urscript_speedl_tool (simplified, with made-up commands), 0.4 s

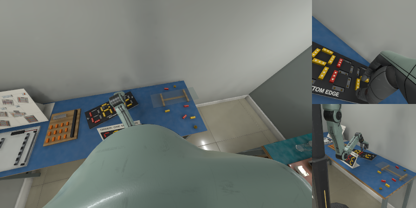R -294 750 455, -2 100 3, -29 -3 96, 11, tips 20 35 149, 21 78 150, 8 53 89, -14 48 79. Base. Camera 863, 0 86 51, 100 0 0

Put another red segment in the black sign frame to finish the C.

speedl(in_tool([-0.213, 0.054, 0.008, 0.00, -0.02, 0.27]), a=5)
rq_move(230)
set_thumb([0.000, 0.000, 0.000])
set_index([0.000, 0.000, 0.000])
set_middle([0.000, 0.000, 0.000])
set_ring([0.000, 0.000, 0.000])
set_base([0.000, 0.000, 0.000])
